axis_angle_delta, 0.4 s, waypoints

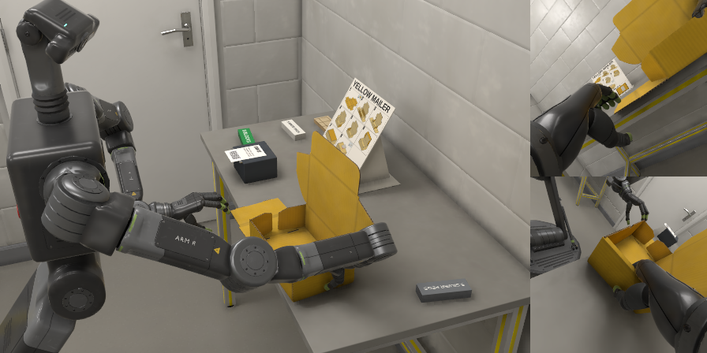R 532 -153 818, -2 5 -100, -40 91 5, 2, tips 20 53 118, 22 73 128, 2 67 126, -16 61 126, -31 93 108. L 347 229 806, 74 0 -67, -67 0 -74, 66, tips 15 -6 124, 21 -87 126, 4 -87 125, -13 -88 121, -27 -88 109. Base. Camera 76 -1186 1802, 24 82 -51, 95 -30 -3

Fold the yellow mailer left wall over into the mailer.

right position: -0.1 -0.1 -1.3; rotation: -0.88 0.03 -0.47 0.7; gripper: 0.0; thumb: 0.4 2.6 -2.1; index: 0.0 -0.4 0.0; middle: 0.1 -1.0 -0.3; ring: 0.1 -0.4 -0.1; little: 0.0 0.1 0.0
left position: 0.3 0.7 -5.0; rotation: -0.09 -0.99 -0.06 3.9; thumb: 0.0 0.0 0.0; index: 0.0 0.0 0.0; middle: 0.0 0.0 0.0; ring: 0.0 0.0 0.0; little: 0.0 -0.2 0.0
